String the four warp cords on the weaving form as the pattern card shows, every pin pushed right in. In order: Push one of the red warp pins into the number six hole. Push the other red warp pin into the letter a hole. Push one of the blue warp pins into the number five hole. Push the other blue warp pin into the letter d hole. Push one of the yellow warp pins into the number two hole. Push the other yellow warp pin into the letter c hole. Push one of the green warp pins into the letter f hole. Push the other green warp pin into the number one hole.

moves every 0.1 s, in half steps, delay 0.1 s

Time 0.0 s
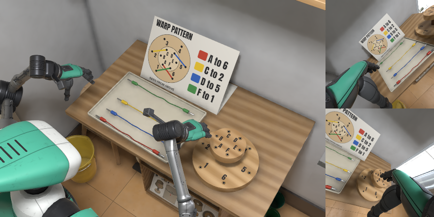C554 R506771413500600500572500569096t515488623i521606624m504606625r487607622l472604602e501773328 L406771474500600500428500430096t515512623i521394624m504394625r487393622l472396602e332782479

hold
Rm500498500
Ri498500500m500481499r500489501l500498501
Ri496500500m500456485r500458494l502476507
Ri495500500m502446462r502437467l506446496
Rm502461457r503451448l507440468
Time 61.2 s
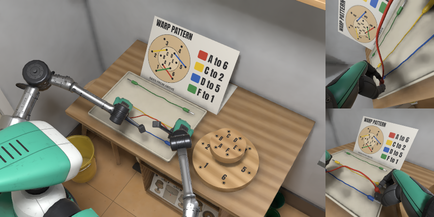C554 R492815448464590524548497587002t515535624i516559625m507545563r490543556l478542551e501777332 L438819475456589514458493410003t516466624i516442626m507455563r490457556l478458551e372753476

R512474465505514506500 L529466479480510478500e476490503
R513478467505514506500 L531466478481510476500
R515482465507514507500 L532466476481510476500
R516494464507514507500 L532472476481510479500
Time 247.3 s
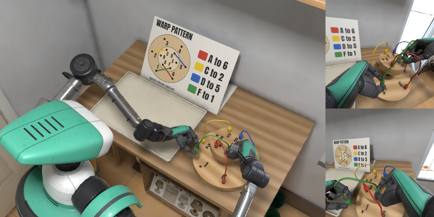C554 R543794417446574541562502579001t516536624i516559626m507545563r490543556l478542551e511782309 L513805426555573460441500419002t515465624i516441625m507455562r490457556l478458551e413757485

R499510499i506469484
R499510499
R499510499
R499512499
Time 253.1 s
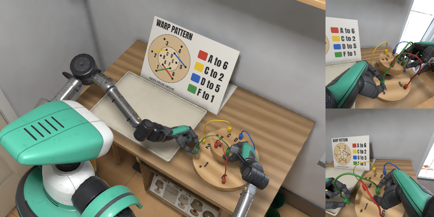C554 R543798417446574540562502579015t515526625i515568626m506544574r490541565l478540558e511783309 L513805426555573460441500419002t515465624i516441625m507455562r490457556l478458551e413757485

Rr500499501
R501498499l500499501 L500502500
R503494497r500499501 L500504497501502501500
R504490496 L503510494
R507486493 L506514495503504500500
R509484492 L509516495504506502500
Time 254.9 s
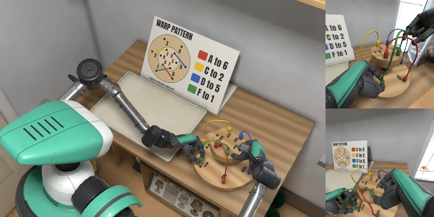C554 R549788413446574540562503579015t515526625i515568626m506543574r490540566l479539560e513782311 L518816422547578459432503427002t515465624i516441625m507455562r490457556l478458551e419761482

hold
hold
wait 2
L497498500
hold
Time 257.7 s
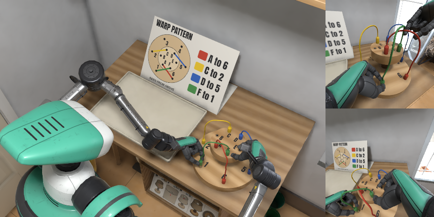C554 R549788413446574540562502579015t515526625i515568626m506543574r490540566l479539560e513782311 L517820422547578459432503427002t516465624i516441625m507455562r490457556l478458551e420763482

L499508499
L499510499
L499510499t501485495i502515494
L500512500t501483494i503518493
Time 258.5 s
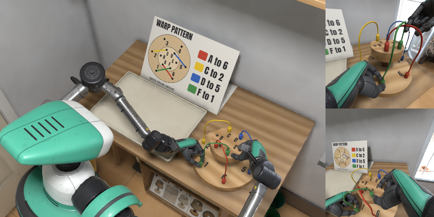C554 R549788413446574540562502579015t515526625i515568626m506543574r490540566l479539560e513782311 L517823422547578459432503427001t517464624i518441625m507455562r490457556l478458551e420765482

hold
Lt502474489
hold
hold
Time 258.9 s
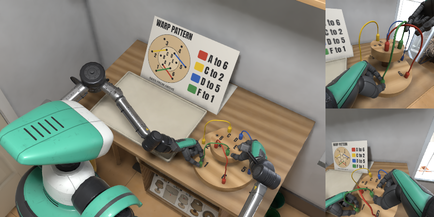C554 R549788413446574540562502579015t515526625i515568626m506543574r490540566l479539560e513782311 L517823422547578459432503427001t517464624i516442625m507455562r490457556l478458551e420765482

L500508497t502473488i505527487
Lt502472487i506528486
L500512497
L499514499
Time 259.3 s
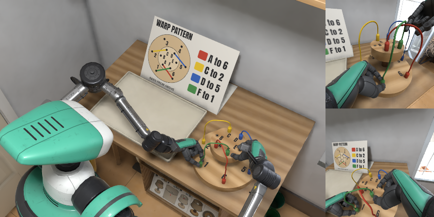C554 R549788413446574540562502579015t515526625i515568626m506543574r490540566l479539560e513782311 L517823422547578459432503427000t517464624i516442625m507455562r490457556l478458551e420765482

L499516499
L500518500
L501518499
L501516499
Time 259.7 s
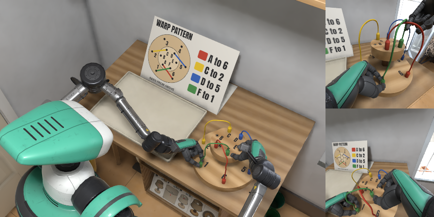C554 R549788413446574540562502579015t515526625i515568626m506543574r490540566l479539560e513782311 L517824422547578459432503427000t517463624i516442624m507455562r490457556l478458551e420766482

L500514500
L500516500
L500514500e503498497
L500514500
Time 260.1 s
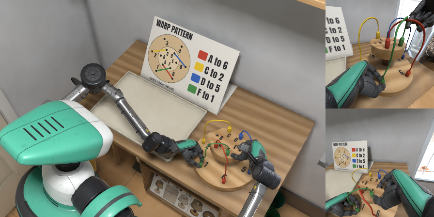C554 R549788413446574540562502579015t515526625i515568626m506543574r490540566l479539560e513782311 L517826422547578459432503427000t517463624i516442624m507455562r490457556l478458551e420767482

Lt500472487i506529485
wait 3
L500512497
hold
L500514497
L501516499
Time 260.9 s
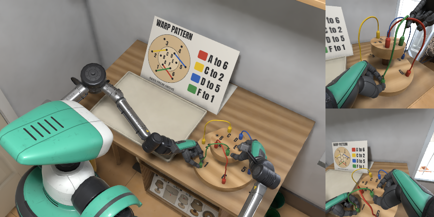C554 R549788413446574540562502579015t515526625i515568626m506543574r490540566l479539560e513782311 L517826422547578459432503427000t517463624i516442624m507455562r490457556l478458551e420766482

L501518499
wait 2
L501514499t499472487
L501512499
L501508499
L499504499
L499502499
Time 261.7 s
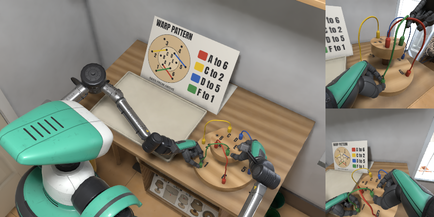C554 R549788413446574540562502579015t515526625i515568626m506543574r490540566l479539560e513782311 L517826422547578459432503427000t517463624i516442624m507455562r490457556l478458551e420766482

L499498499
hold
hold
L500498497t498479492i504523490r500499499l500499499
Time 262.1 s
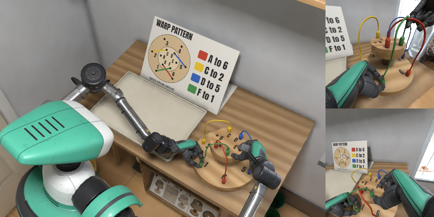C554 R549788413446574540562502579015t515526625i515568626m506543574r490540566l479539560e513782311 L517826422547578459432503427000t516463624i516442624m507455562r490457556l478458551e420766482

L500496497t499488496i503515494m500499499
Lt506492497i502511496
L500494494t506491496i501512494m499500500
L499494493t504507504i498492503m499502512r500503511l501503509
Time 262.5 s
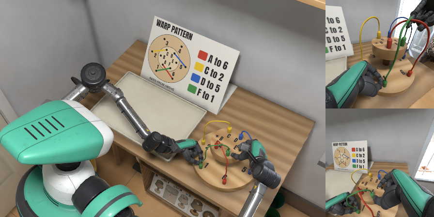C554 R549788413446574540562503579015t515526625i515568626m506543574r490540566l479539560e513782311 L517826423547579459432502427000t511455621i518447623m507454561r490457555l478457550e420766482

Lt504504504m500502513
Li499493502
Lt503499501i500501500
Lt503494498i501509498
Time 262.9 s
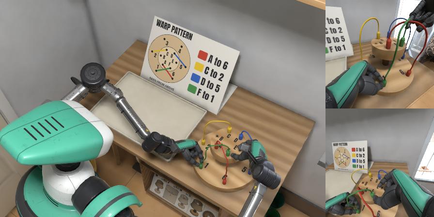C554 R549788413446574540562502579015t515526625i515568626m506543574r490540566l479539560e513782311 L517825422547579459432502427000t512459624i516440626m506456574r490460565l479461559e420766482

L500496500t503498498i501507498
L499492501t503503500i500501500
L494484505t502512501i499493500
L491480508t502508502i499496501
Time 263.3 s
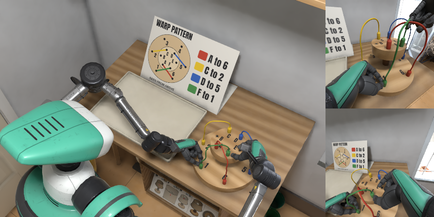C554 R549788413446574540562502579015t515526625i515568626m506543574r490540566l479539560e513782311 L517824422547579459432502427000t513458623i516444625m506456574r490460566l479460559e420765482

L488480514t501511500i499492500
L487480512t500503500i499498500e484482509
L485480511t500507500i500493500
L487482512t500510500i500489500
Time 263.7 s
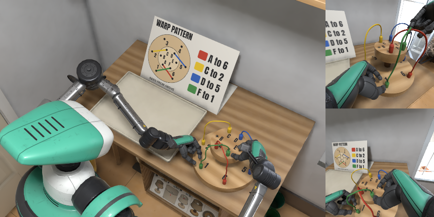C554 R549788413446574540562502579015t515526625i515568626m506543574r490540566l479539560e513782311 L514820424547578459432503427008t515470624i515437625m506456574r490460566l479460559e417763484

L490486509t500513500i500487500
L494488508t500509500
L496494504
hold
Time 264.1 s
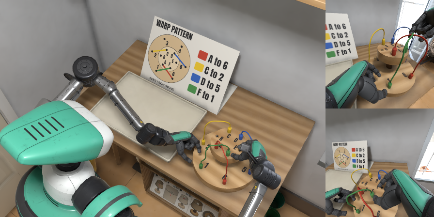C554 R549788413446574540562502579015t515526625i515568626m506543574r490540566l479539560e513782311 L512817427547578459432503427026t515482624i515424625m506456574r490460566l479460559e414761486

hold
hold
R503494497 L494498503t500502500i500498500
R509488495 L488496505
R513480491 L483492508t500507500i500493500
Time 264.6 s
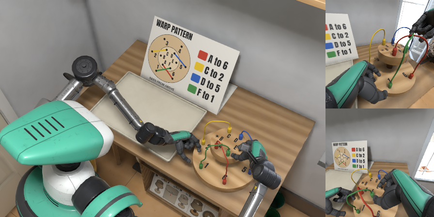C554 R549788412446574540562503579015t515526625i515568626m506543574r490540566l479539560e513782311 L512817427547579459432502427029t515483625i515423625m506456574r490460566l479460559e413761486

R516474488 L477490507t500502500i500498500
R518474484 L471488510t500506500i500494500e474486513
R519476480t500498500i500502500 L468486515t500502500i500498500
R521478476t500492500i500507500 L468486515t500507500i500493500
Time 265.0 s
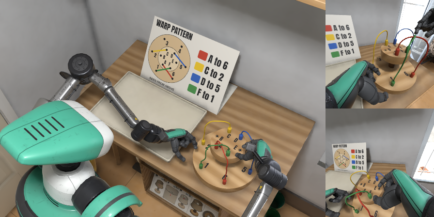C554 R553783410446574540562503579015t515526625i515568626m506543574r490540566l479539560e514782313 L507815429547578459432503427036t515488625i515418625m506456574r490460566l479460559e409759489

R518480473t500498500i500502500 L468488515t500502500i500498500
R517482468t500495500i500505500 L467488514t500507500i500494500
R516482464t500499500i500501500 L465488512t500503500i500497500e465488512
R512484460t500493500i500507500 L465488512t500508500i500493500
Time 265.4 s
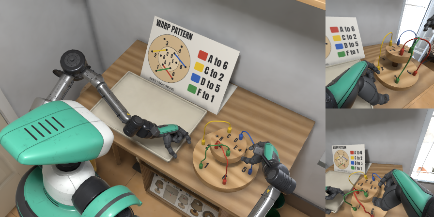C554 R557779404446574540562502579022t515521625i515572626m506544574r490540566l479539560e514781313 L500812432547578459432503427045t515494625i515412625m506456574r490460566l479460559e402758492

R511488458t500499500i500501500 L467488511t500503500i500497500
R508490458t500495500i500505500 L471488510t500508500i500493500
R506494459t500491500i500509500 L475490509t500511499i500489499
R506498468t500485500i500515500 L481492509t500511498i500489498
